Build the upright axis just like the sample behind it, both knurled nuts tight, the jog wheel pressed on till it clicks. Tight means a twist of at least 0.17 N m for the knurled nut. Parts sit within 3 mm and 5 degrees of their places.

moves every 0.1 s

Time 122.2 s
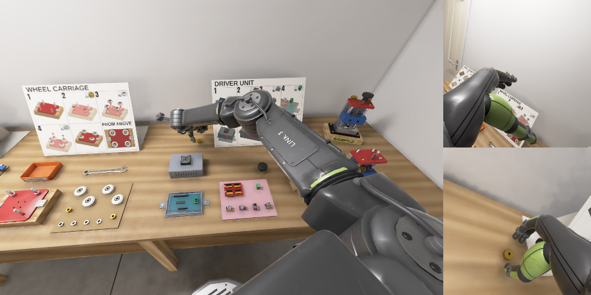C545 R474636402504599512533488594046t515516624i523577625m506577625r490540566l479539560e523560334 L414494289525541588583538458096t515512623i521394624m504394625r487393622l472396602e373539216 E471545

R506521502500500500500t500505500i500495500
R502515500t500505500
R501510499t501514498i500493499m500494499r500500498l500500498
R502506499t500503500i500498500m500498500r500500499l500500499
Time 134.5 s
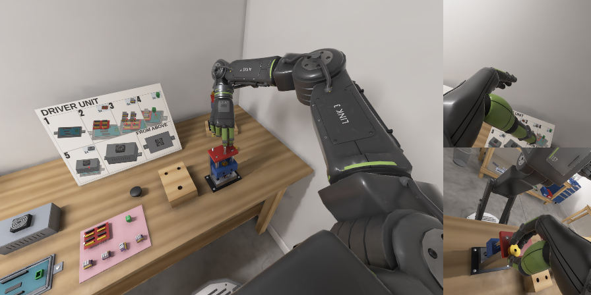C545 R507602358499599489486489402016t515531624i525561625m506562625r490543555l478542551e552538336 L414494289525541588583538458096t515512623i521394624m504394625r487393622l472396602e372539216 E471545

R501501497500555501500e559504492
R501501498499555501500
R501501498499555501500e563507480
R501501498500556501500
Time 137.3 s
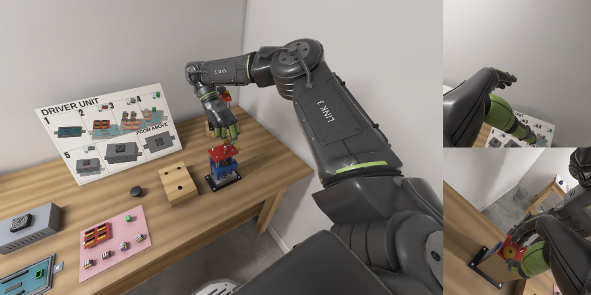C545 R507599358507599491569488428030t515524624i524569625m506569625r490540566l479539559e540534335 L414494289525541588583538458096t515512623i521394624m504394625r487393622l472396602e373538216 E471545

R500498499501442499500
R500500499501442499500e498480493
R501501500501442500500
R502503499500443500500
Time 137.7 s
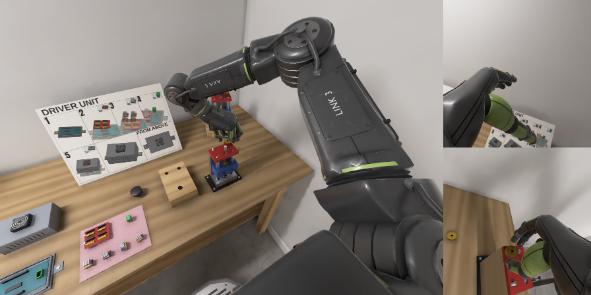C545 R507599358512599501599488506030t515524624i524569625m506569625r490540566l479539559e539526332 L414494289526541588583538458096t515512623i521394624m504394625r487393622l472396602e373539216 E471545

R502504498500443499500t500501500m500498500
R501504498500453499500t500505500i500490500m500495500
R501504499500467500500m500495500
R501504500500481500500t500505500i500495500m500494500
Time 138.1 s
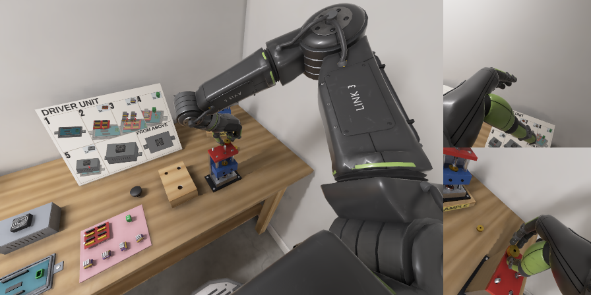C545 R506601358510599508577488562021t515528624i524563626m506565626r490540566l479539559e548522331 L414494289525541588583538458096t515512623i521394624m504394625r487393622l472396602e372539216 E471545

Rt500504500i500501500m500500499
R500500499t500506498i499495498m500497498
Rt501516495i498489497m499491496r500500498l500500498
Rt502519493i498487496m499488496r500500497
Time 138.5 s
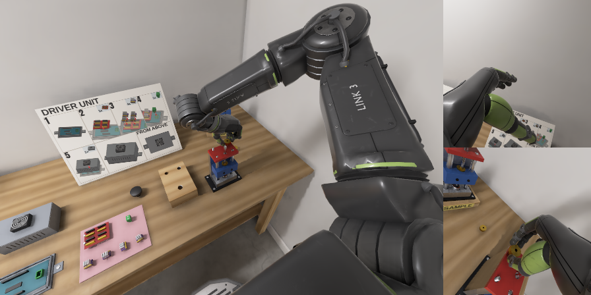C545 R506602358510599508576487564017t515531624i524562625m506564625r490540565l479539558e549522331 L413494289525541588583538458096t515512623i521394624m504394625r487393622l472396602e372539216 E471545

Rl501500497
R501499499500506501500t502522492i498487496m500487495r500500497
R501499499500527501500r500500497l501501498
R501499499500548500500i497488496r500500497l500500498
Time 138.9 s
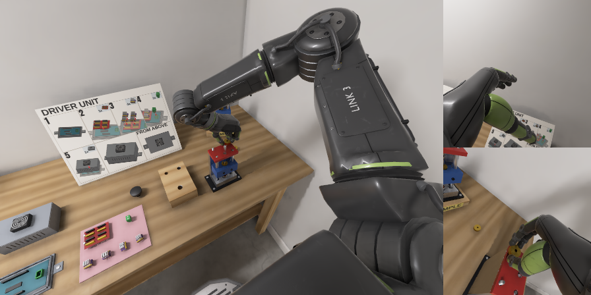C545 R506602358510599505590488542016t516531624i525560625m506564625r490540561l479540555e546523332 L414494289525541588583538458096t515512623i521394624m504394625r487393622l472396602e372539216 E471545

R501500499500558500500r500500497l500500498
R501499499500560500500t502525490i497487495m499486494l500500498
R501499498500560500500t502526489i497486494r500501497l500501498
R501499498500560501500l500501498
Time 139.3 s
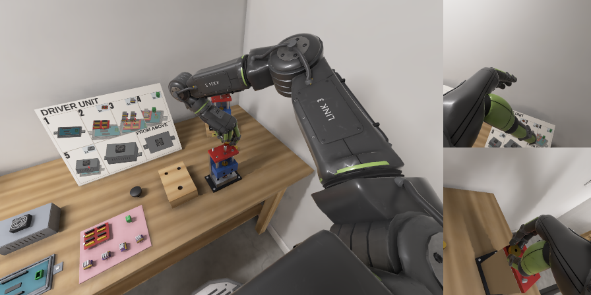C545 R507602358511599495589488456015t517532623i524561625m505563625r491541558l479540553e538532334 L414494289525541588583538458096t515512623i521394624m504394625r487393622l472396602e373538215 E471545

R501499498500560501500t501525490l500501498e502519505
R502499497500560501500r499501499
R501499497500560501500
R500499497500559501500e535505502
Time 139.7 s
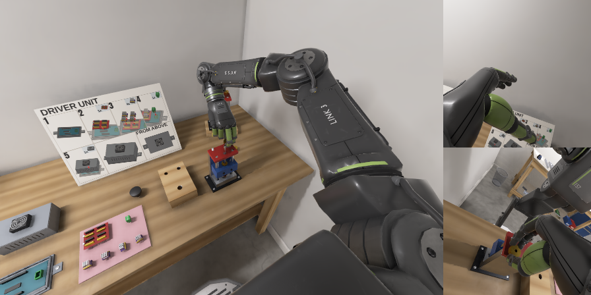C545 R507602358503599489523488403015t517531624i523561625m505563625r490542557l478541551e544538336 L414494289525541588583538458096t515512623i521394624m504394625r487393622l472396602e372538215 E471545

R500499497500560501500t499526490i498486495r500502499l500501499
R500499497500561501500e560502494
R500499498501560501500
R500499498501561501500e571506481
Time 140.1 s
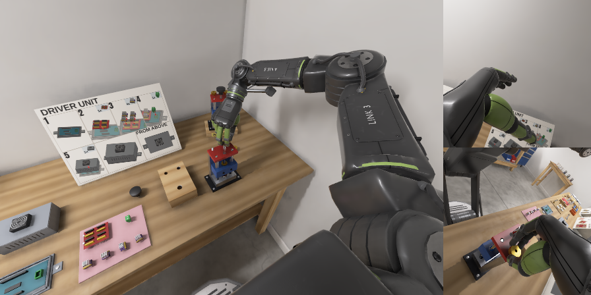C545 R507602358494599491439489422015t516531624i524560625m505563625r490543556l478542550e567538333 L414494289525541588583538458096t515512623i521394624m504394625r487393622l472396602e372538216 E471545

R499500498501560501500
R499500499500559501500t500519493i498491497m500491496
R499499500500552501500t500506498i500498499m500497499
R500500500501544501500t500499500i500502500m500501500
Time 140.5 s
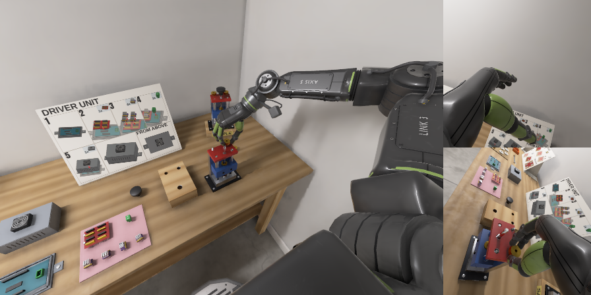C545 R506602358489599499401489489017t516530624i524561625m505564625r490543556l478542550e591539322 L413494289525541588583538458096t515512623i521394624m504394625r487393622l472396602e372539216 E471545

R500499500501535501500t500497500i500503500m500503500
R500497500500507501500t500495500i500506500m500505500
R500495500500478500500t500495500i499507500m500505500r500499502l500499501
R499494500499462500500m501503500r500498506l500499504
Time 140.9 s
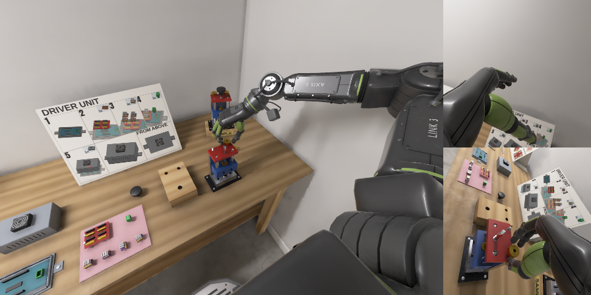C545 R507601358489599499401489488029t515525624i524568625m505569625r490543557l478542551e595539320 L413494289525541588583538458096t515512623i521394624m504394625r487393622l472396602e372539216 E471545

R499492500499453500500t500499500i500502500r500498504l501498507
R499492499500446500500r500498506e449499529
R498494499500443500500r500499505l500500502e439498528
R498497498499441500500l500500502
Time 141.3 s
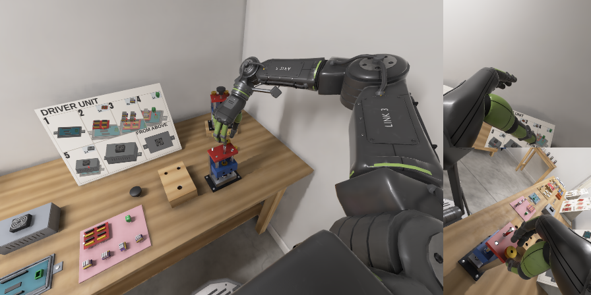C545 R506598358492599491439488421030t515524624i524569625m506569625r490540564l478540557e576539331 L414494289525541588583538458096t515512623i521394624m504394625r487393622l472396602e372538216 E471545

R498498498499441500500r500500502
R499499498500442499500r500500501
R499499499500442498500r500500501
R499499498500442498500l500499501e445488499
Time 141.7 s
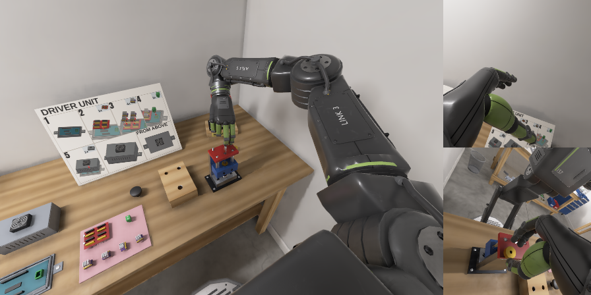C545 R506599358501599488520488403029t515524624i524569625m506569625r490540566l478540559e551541336 L414494289525541588583538458096t515512623i521394624m504394625r487393622l472396602e372538216 E471545

R499499498501441499500e453475493
R500497498501442499500
R501498498501442498500l501500500e481482493
R502499499501442499500
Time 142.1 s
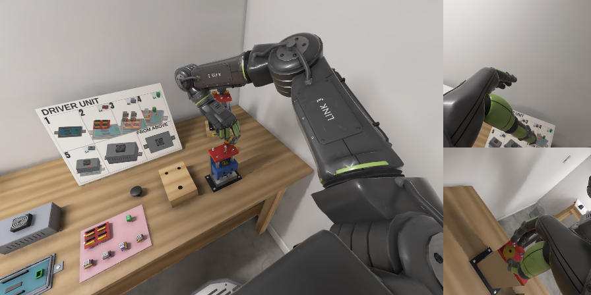C545 R507599357510599494587488452030t515524624i524569625m506569625r490540566l479539559e538532334 L414494289525541588583538458096t515512623i521394624m504394625r487393622l472396602e373538216 E471545

R502500500501442499500
R501502499501443499500e508480494
R501503499500443499500
R501504499500445500500t500504500i500495500m500495500
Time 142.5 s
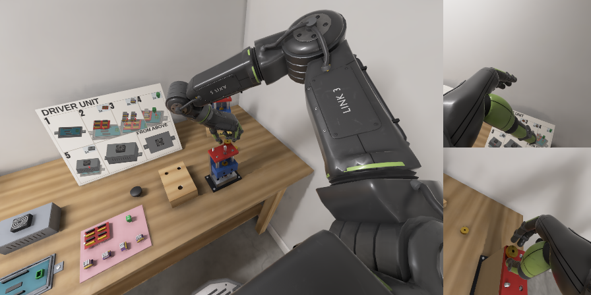C545 R506600358512599504593488534029t515525624i524569625m506569625r490540566l479539559e542524332 L414494289526541588583538458096t515512623i521394624m504394625r487393622l472396602e373539216 E471545

R501505498500458500500t500510500i500491500
R502504498500473500500i500496500m500495500
R501502499500487500500t500503501i499500500m500499500
Rt500503499i499496499m500497499
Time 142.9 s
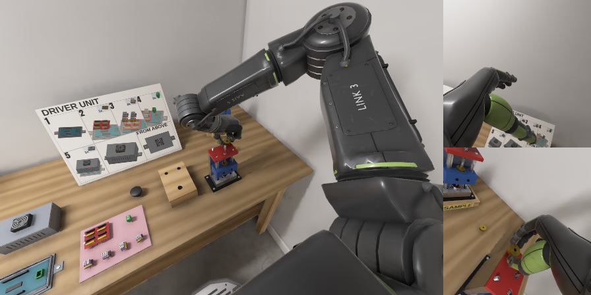C545 R506602357509599508575488565020t515530625i524565626m506565626r490540566l479539559e549521331 L414494289525541588583538458096t515512623i521394624m504394625r487393622l472396602e372539216 E471545

R501500500t501514495i498490497m500492497r500500497l500500498
Rt501519493i498488497m500490496
R501500500500504500500r500500497l501500497
R501500500500525500500t502519494i498489497m499490496r500500497
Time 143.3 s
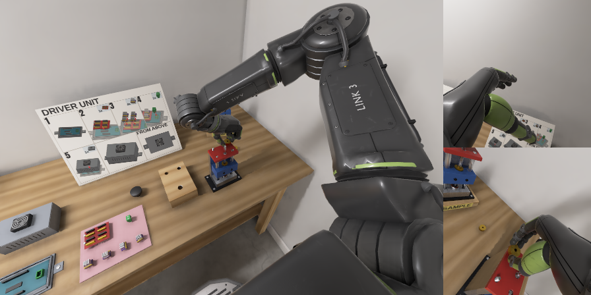C545 R506602358510599507579488560017t514531624i524562625m507564625r490540563l479539557e548522331 L414494289525541588583538458096t515512623i521394624m504394625r487393622l472396602e372539216 E471545

R501500500500548501500r500500497l501501498e471512504
R501500500500559500500t503522492i498488496m499489496r500500497l500500498
R501500500500559500500t504525490i498486495m500488495r500500497l500500498
R502500499500559500500t504527489i498485495m500487495l500500498
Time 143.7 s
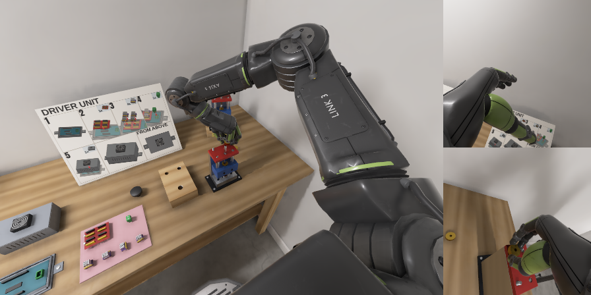C545 R507602358512599498597488480016t515532624i524562625m506564625r490540559l479540554e538528333 L414494289525541588583538458096t515512623i521394624m504394625r487393622l472396602e373539216 E471545

R502500499500560501500m500486494r500501497l500501498
R503500499500560501500l500501498
R503500499500560501500t502526489e512515505
R503500499500560501500t502527489m499488495r499501499l500501499
